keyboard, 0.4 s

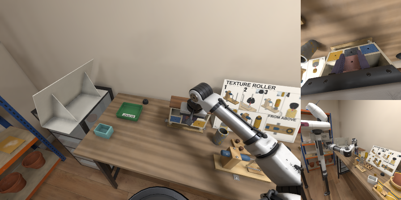R 203 486 409, 6 97 25, -97 0 25, 38. Base. Camera 614, 0 65 76, 100 0 0

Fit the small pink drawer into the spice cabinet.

> d3 w13
